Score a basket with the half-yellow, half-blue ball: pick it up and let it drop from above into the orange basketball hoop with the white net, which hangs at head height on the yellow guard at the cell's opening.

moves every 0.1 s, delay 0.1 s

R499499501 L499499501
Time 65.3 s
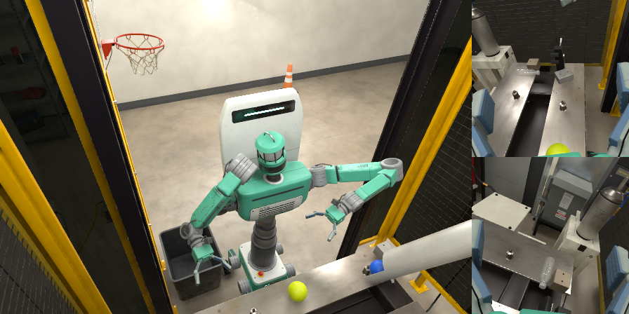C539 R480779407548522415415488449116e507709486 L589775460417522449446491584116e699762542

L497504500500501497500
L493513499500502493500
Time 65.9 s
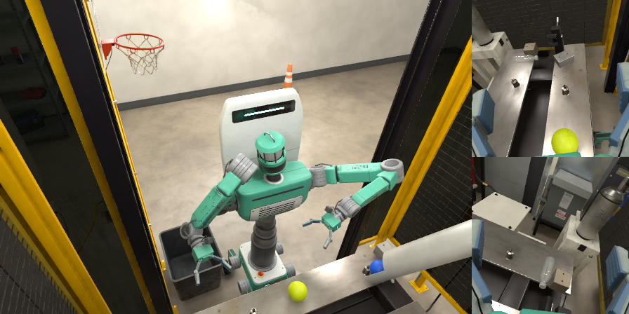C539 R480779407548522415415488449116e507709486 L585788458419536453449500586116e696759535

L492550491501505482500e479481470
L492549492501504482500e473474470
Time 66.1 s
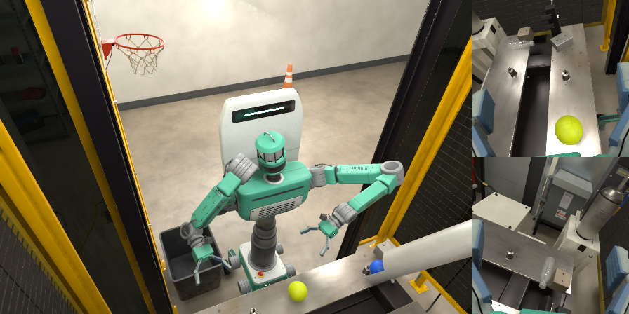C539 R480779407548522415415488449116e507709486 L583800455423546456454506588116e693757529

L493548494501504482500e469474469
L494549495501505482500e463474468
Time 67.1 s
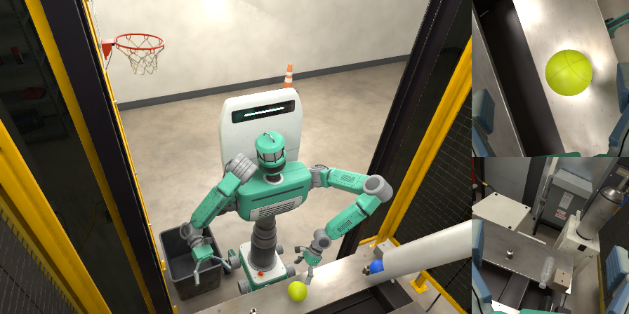C539 R480779407548522415415488449116e507709486 L580854452463587469483526595116e660749495

L503532506501504486500
L503524505501503489500
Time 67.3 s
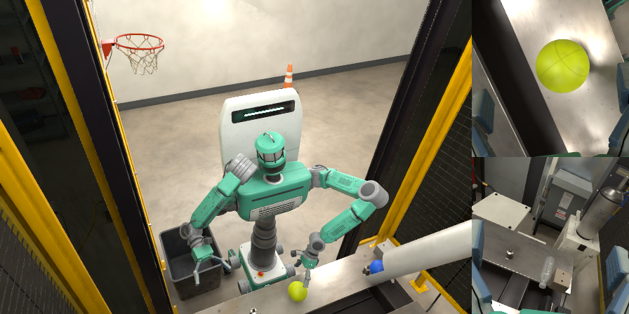C539 R480779407548522415415488449116e507709486 L581864453474592471490527596116e651753487

L502514504500502493500
hold
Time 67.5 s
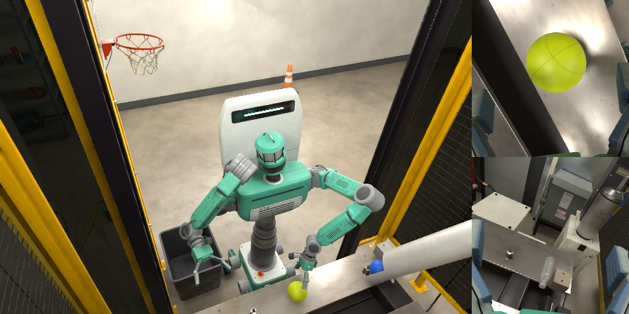C539 R480779407548522415415488449116e507709486 L581867454478593472493528596116e649754486

hold
hold
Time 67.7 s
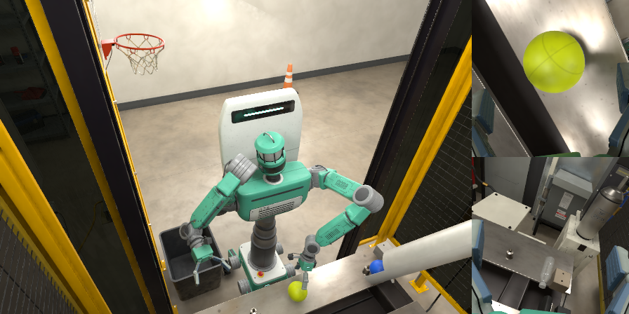C539 R480779407548522415415488449116e507709486 L581868454479594471494528596116e648754485

hold
hold
L501498502
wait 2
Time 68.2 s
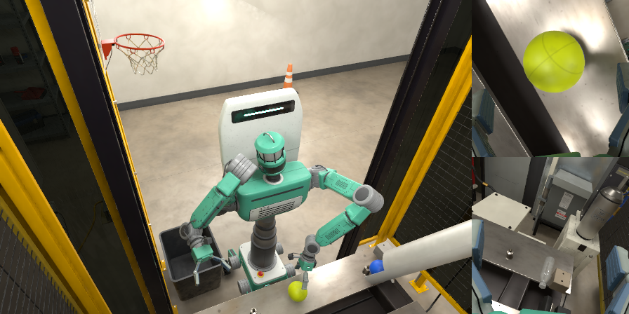C539 R480779407548522415415488449116e507709486 L581867454479594471494528596116e648754485

L500501501
L503511499
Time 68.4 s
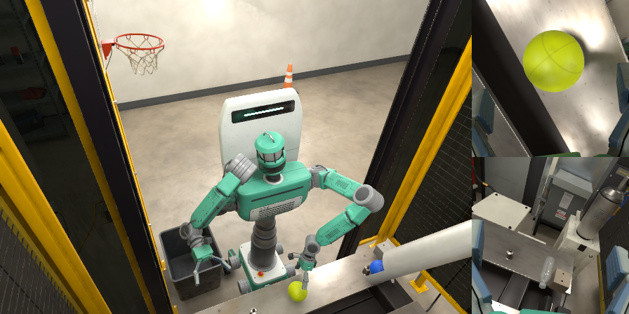C539 R480779407548522415415488449116e507709486 L582867454479594471494528596116e648754485

L505523496
L502534492
